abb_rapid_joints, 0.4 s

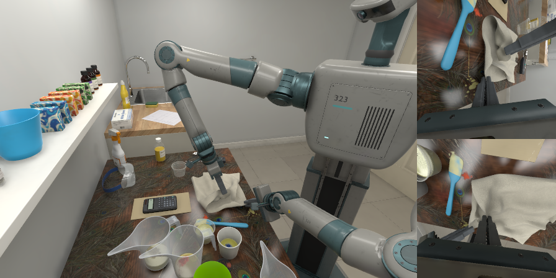R joints -50 117 -20 135 72 -17 96, 210 -399 861, -18 31 -93, -71 -69 -10, 3. L joints 64 -8 -121 106 47 -26 102, 186 -289 825, -37 -64 -67, -33 -58 74, 3. Torso joints 796. Camera 862 -38 1508, -73 -50 -46, -56 83 0
T_ROB_R: MoveAbsJ [-49.6,116.8,-20.4,134.9,71.7,-16.9,96.1], vmax, fine, tool0;
T_ROB_R: g_MoveTo 3.1;
T_ROB_L: MoveAbsJ [63.9,-7.7,-120.9,105.5,46.8,-26.3,102.2], vmax, fine, tool0;
T_ROB_L: g_MoveTo 2.9;
Set_torso [796.0];

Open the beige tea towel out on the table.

T_ROB_R: MoveAbsJ [-42.7,129.5,-40.3,138.0,68.2,2.7,79.2], vmax, fine, tool0;
T_ROB_R: g_MoveTo 5.2;
T_ROB_L: MoveAbsJ [72.8,-11.2,-119.5,111.2,43.8,-30.3,99.5], vmax, fine, tool0;
T_ROB_L: g_MoveTo 5.1;
